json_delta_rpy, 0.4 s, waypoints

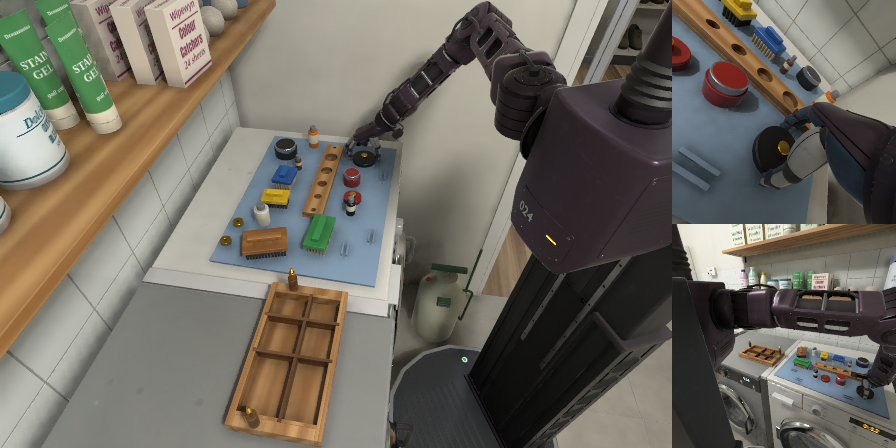R 184 -599 874, 0 0 -100, 90 -43 0, 64, tips 13 0 104, 20 77 106, 5 77 105, -9 34 55, -18 33 50. Base. Camera 520 323 1603, -18 -67 -72, -96 27 -1

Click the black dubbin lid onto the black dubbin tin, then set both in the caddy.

{"arm": {"position": {"x": 0.1, "y": 0.0, "z": 0.1}, "grip": 0.57, "thumb": {"thumb_x": 0.7, "thumb_y": 23.1, "thumb_z": -1.1}, "index": {"index_x": -1.1, "index_y": -11.4, "index_z": -0.3}, "middle": {"middle_x": 0.0, "middle_y": -10.0, "middle_z": -1.1}, "ring": {"ring_x": 0.1, "ring_y": -0.1, "ring_z": -4.4}, "little": {"little_x": 0.8, "little_y": 0.1, "little_z": -3.7}}, "base": {"forward": 0.1, "left": 0.0, "turn_left": 0.0}}
